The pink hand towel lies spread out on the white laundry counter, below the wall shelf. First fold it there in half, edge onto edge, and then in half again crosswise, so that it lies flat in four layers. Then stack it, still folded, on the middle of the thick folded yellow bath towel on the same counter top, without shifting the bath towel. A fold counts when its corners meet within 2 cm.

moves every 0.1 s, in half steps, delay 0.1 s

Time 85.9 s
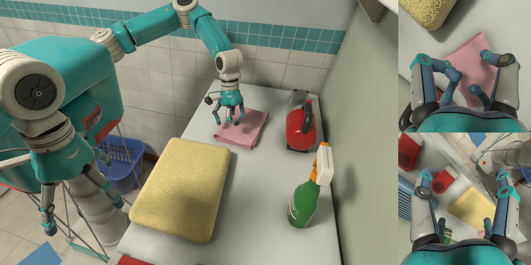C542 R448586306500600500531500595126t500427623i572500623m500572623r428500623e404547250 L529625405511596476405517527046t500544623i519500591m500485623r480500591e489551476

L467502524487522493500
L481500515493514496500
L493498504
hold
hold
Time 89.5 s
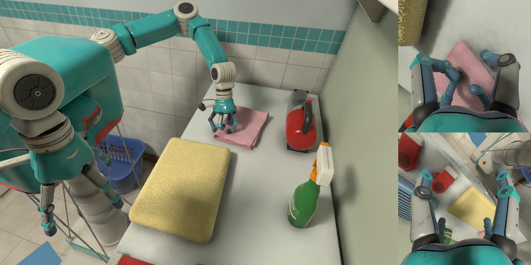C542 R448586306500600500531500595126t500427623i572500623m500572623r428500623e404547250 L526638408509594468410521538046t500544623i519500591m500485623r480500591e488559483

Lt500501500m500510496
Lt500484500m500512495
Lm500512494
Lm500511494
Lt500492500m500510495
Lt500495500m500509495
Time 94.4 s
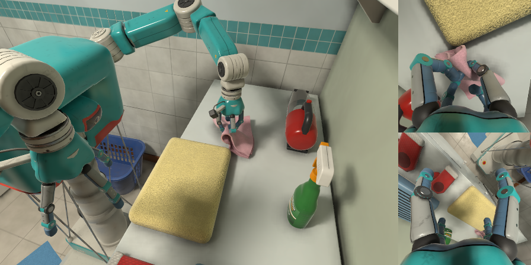C542 R448586306500600500531500595126t500427623i572500623m500572623r428500623e404547251 L525620388504600495400503492007t500512627i519500591m500492620r480500591e493548454

L447492442500504500500
L444498442499504499500
L443500444499504499500e493488458
L444498442496504499500
L446500444496504499500
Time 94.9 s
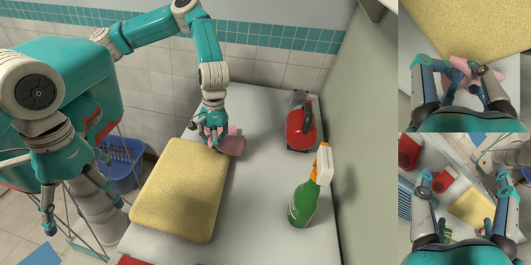C542 R448586306500600500531500595126t500427623i572500623m500572623r428500623e404547251 L510619372504600495400503495007t500512627i519500591m500492620r480500591e492545443

L446500444497504497500
L444500442497504497500
L443502444497504497500
L445504445496506496500
L445502445496506496500e480494448
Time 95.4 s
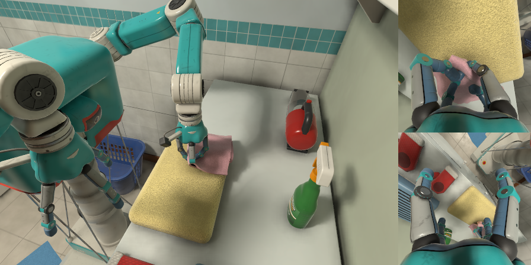C542 R448586306500600500531500595126t500427623i572500623m500572623r428500623e404547251 L495620356505600492400505499007t500512627i519500591m500492620r480500591e489544430

L445504445496504496500e477492448
L446506446494504495500
L455504455494504495500
L464502466494502497500
L480500481
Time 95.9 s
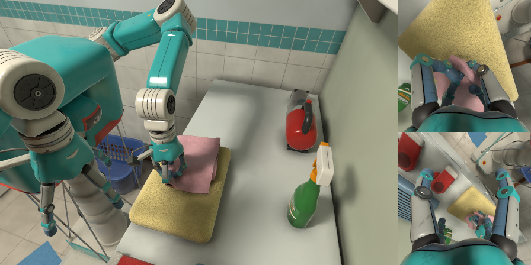C542 R448586306500600500531500595126t500427623i572500623m500572623r428500623e404547250 L481622341510599487401510503007t500512627i519500591m500492620r480500591e483543416

hold
L497498500
hold
hold
R522502485500488500500
R546508472500474500500
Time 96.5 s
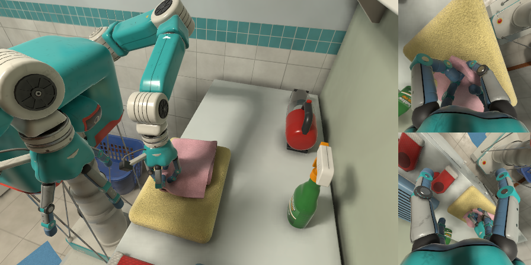C542 R448586306500600500531500595126t500427623i572500623m500572623r428500623e404547250 L478622339510598486401510503007t500512627i519500591m500492620r480500591e482544414

R558512467500468500500
R560510466499466499500
R558510467499466499500
R559512470499466499500
R561516473499466499500
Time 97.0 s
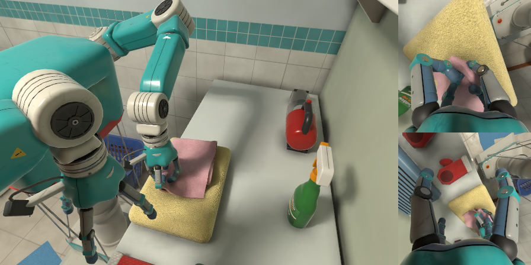C542 R462589299500600500506500600126t500427623i572500623m500572623r428500623e410552251 L479622339510598486401510503007t500512627i519500591m500492620r480500591e482544414

R559518476499466499500
R557518480499466499500e532512516
R558520486500466500500e536512520
R561522491500466500500e539518523
R562528495500468497500e543518527
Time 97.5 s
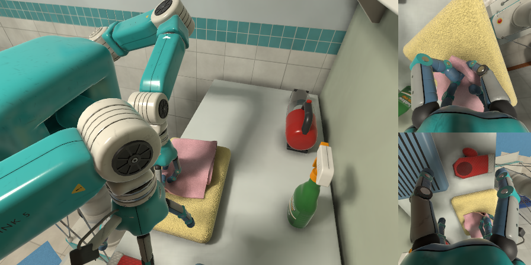C542 R478595292500600500474500597126t500427623i572500623m500572623r428500623e419557256 L478622339510598486401510503007t500512627i519500591m500492620r480500591e482544414

R564532502500468497500
R564534508499466499500
R563538512499466499500
R561538517499466499500
R559538519499468499500
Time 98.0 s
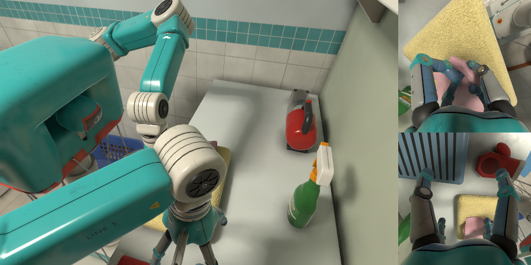C542 R498605292500600500442500582126t500427623i572500623m500572623r428500623e432563265 L479622339510598486401510503007t500512627i519500591m500492620r480500591e482544414

R557538521499470499500
R550534520501474499500
R537526516501478499500
R519512509499488499500
R504500504
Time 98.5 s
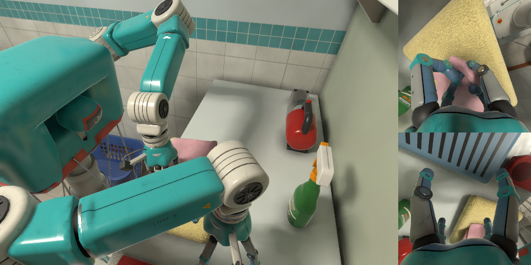C542 R513616297500600501423499563126t500427623i572500623m500572623r428500623e443569279 L479622339510598486401510503007t500512627i519500591m500492620r480500591e482544414

hold
hold
L494486495501504499500
L490476490500506497500
L487486493498508496500
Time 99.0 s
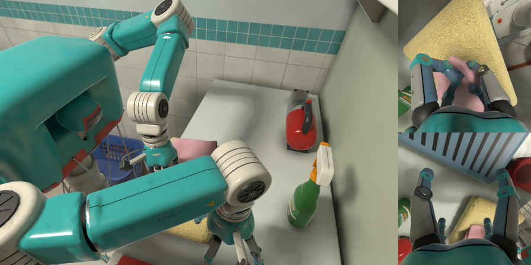C542 R514616298500600500422500562126t500427623i572500623m500572623r428500623e443569280 L478621338510599486401511504007t500512627i519500591m500492620r480500591e482543413

L487506502496508493500
L492518509496508493500
L496522510496504496500
L497514506497502497500
hold
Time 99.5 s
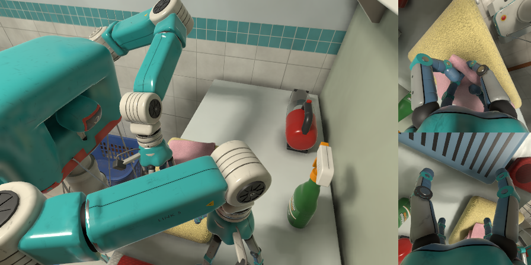C542 R514616298500600500422500562126t500427623i572500623m500572623r428500623e443569280 L476623338514597482402516509007t500512627i519500591m500492620r480500591e482543414

hold
Lt500502499m500494502
Lt500511501m500493501
Lt500511501m500493501
Lt500511501m500492501
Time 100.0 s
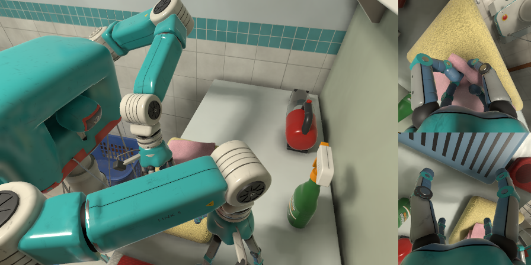C542 R514616298500600500422500562126t500427623i572500623m500572623r428500623e443569280 L476624339514597481402516510014t500516627i519500591m500489621r480500591e482543414

L499498501t500511500m500491502
Lt500511500m500491502
Lt500511499m500490502
Lt500511499
Lt500510498m500494501
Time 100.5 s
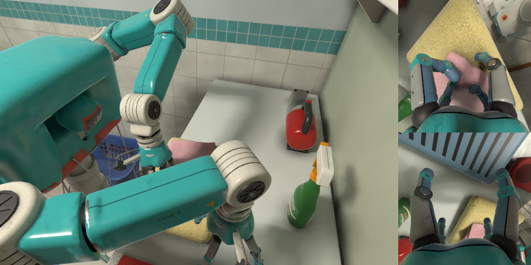C542 R514616298500600500422500562126t500427623i572500623m500572623r428500623e443569280 L476624339514597482402516510041t500534628i519500591m500480622r480500591e482543414

Lt500506498
Lt500501498
Lt500497498
L499494501t500494498
L494472503t500495498
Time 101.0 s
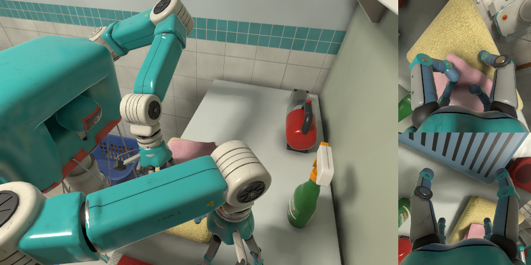C542 R514616298500600500422500562126t500427623i572500623m500572623r428500623e443569280 L476624339514597482402516510052t500541625i519500591m500475623r480500591e482543414

L492448506t500497499
L495434511504496504500
L499434516510490510500
L506438517515486514500
L511442521517486516500
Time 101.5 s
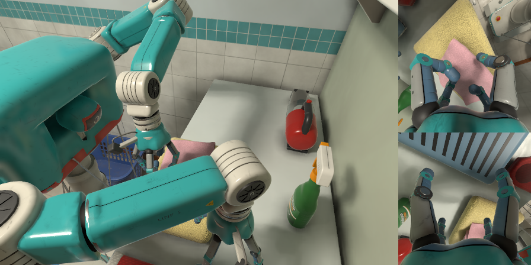C542 R514616298500600500422500562126t500427623i572500623m500572623r428500623e443569280 L475611341511598485401512507049t500537623i519500591m500474623r480500591e481537417

L512448522517488516500e494488503
L510456518515490514500
L505474510510494507500
hold
L499498501
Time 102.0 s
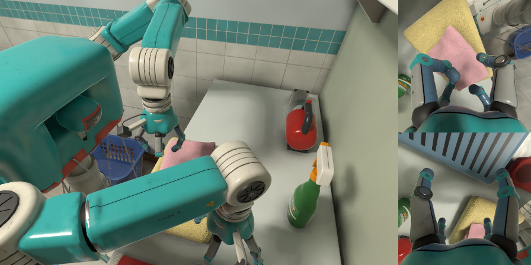C542 R514616298500600500422500562126t500427623i572500623m500572623r428500623e443569280 L478600346499600500400499498049t500537623i519500591m500474623r480500591e480535418

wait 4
L500498500
hold
L499498501500498500500
hold
hold
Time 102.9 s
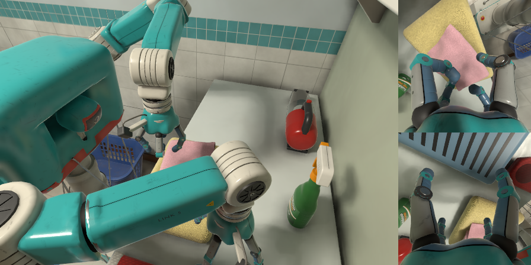C542 R514616298500600500422500562126t500427623i572500623m500572623r428500623e443569280 L478600346500600500400500497049t500537623i519500591m500474623r480500591e480535418

R506498522500484497500
R515498545498470496500
R519498553497464494500
R517498552498464493500
R516498550500464494500
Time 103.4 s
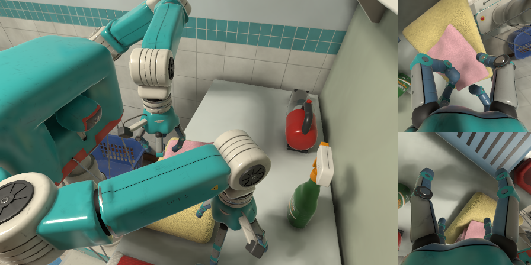C542 R516616304502600499414502550126t500427623i572500623m500572623r428500623e446569284 L478600346500600500400500497049t500537623i519500591m500474623r480500591e480535418

R516498550498466496500
R516498553497466494500e512492534
R516498553498464493500
R516498550500466494500 L497498500
R515498545498470496500
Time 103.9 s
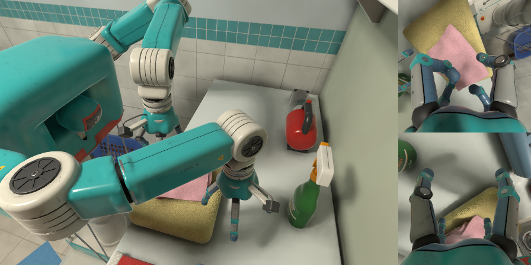C542 R521617319508600500401508515126t500427623i572500623m500572623r428500623e449568293 L478600346500600500400500497049t500537623i519500591m500474623r480500591e480535418

R509496528498482496500
hold
R497498500500500500500
hold
hold
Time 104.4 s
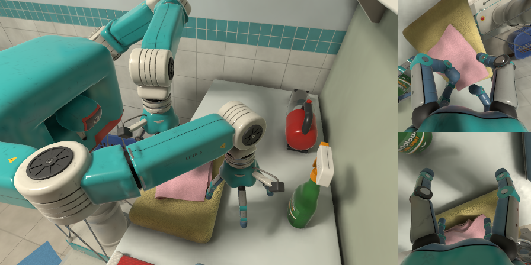C542 R524617326511599500401511501126t500427623i572500623m500572623r428500623e451568298 L478600346500600500400500497049t500537623i519500591m500474623r480500591e480535418

L504486528
L510474556499498499500
R499496501 L514464579499496499500
L514462587500494500500
L515462589501494501500
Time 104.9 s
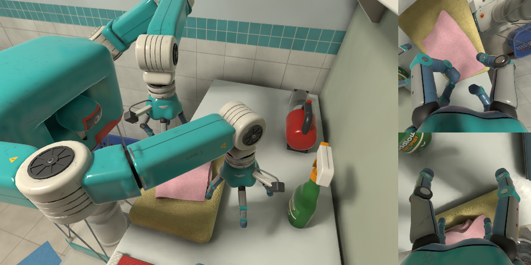C542 R524617326511599500401511501126t500427623i572500623m500572623r428500623e451569298 L481595357500600499400500495049t500537623i519500591m500474623r480500591e482531429

L518466591501494501500e498480589
L518468594
L517470593501496499500
L518474594501494499500
L518478594500492500500
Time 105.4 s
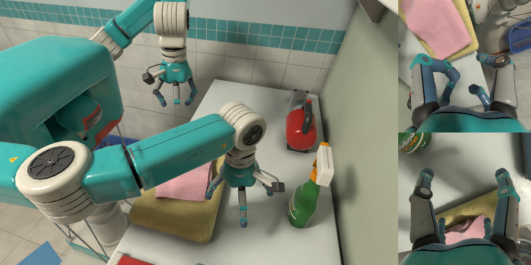C542 R524617326511599500401510501126t500427623i572500623m500572623r428500623e451569298 L485587379500600499400500491049t500537623i519500591m500474623r480500591e482527455

L518482597501490501500e479504590
L518486597501490501500e473506587
L520488596500492500500e471514586
L520492596500492500500e470520582
L520496598503490500500e466522577
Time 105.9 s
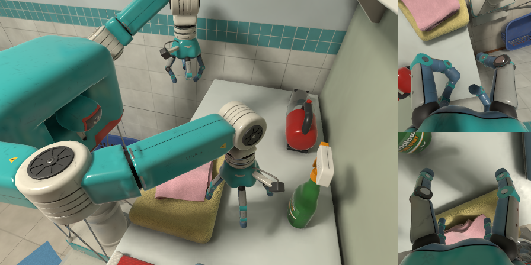C542 R524617326511599500401511501126t500427623i572500623m500572623r428500623e451569298 L492583409500600499402500482049t500537623i519500591m500474623r480500591e476529480

L518496594501490499500
L517496587500492500500
L517498579500492500500
L515498566500494500500
L510498551501496501500
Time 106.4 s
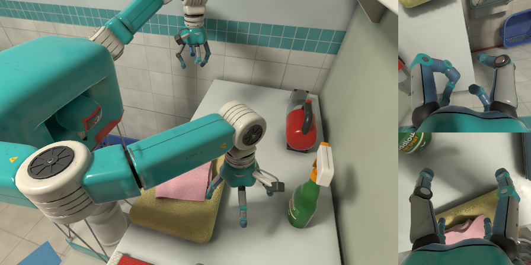C542 R524617326511599500401511501126t500427623i572500623m500572623r428500623e451569298 L498583434500600499403500474049t500537623i519500591m500474623r480500591e466536499

L505498530
L502498510501498499500
hold
hold
hold
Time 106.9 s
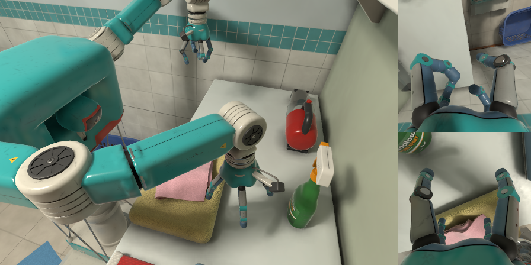C542 R524617326511599500401511501126t500427623i572500623m500572623r428500623e451569298 L499583441500600500404500472049t500537623i519500591m500474623r480500591e463538503

hold
Rt500505502i498500501m500498501r502500501
Rt500524508i487500505m500487505r513500505
Rt500551508i468500509m500468509r532500509
Rt500573496i457500507m500457507r543500507
Rt500575478i460500504m500460504r540500504
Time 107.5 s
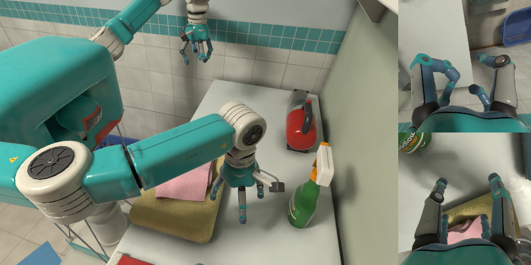C542 R524617326511599500401511501099t500450631i562500628m500562628r438500628e451569298 L499583441500600500404500472049t500537623i519500591m500474623r480500591e463538503

Rt500551477i473500500m500473500r527500500
hold
Rt500506496i493500498m500493498r507500498
Rt500497502i491500493m500488493r509500493
Rt500489507i493500480m500489479r507500480
